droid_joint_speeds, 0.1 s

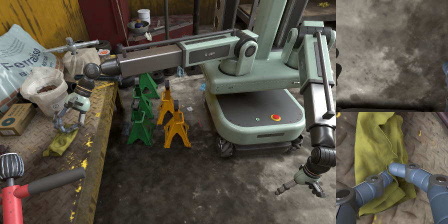R joints 74 92 233 29 -52 10, 368 -919 470, 55 -50 -67, -22 -86 46, 11, tips 0 -7 144, 12 4 143, -12 39 147. L joints -20 72 157 0 -72 110, 566 -18 196, 0 0 -100, 0 -100 0, 126, tips 0 75 145, 12 -74 147, -12 -74 147. Torso joints 106. Camera 916 -546 1024, -73 3 -68, 8 100 -4

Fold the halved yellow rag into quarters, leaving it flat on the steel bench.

[-0.05, 0.00, -0.035, -0.07, 0.03, 0.14, 1.00, 0.000, 0.000, 0.000, 0.000, 0.000, 0.000, 0.000, 0.000, 0.000, 0.00, 0.00, 0.000, 0.00, 0.00, 0.00, 0.00, 0.000, 0.000, 0.000, 0.000, 0.000, 0.000, 0.000, 0.000, 0.000, 0.000]
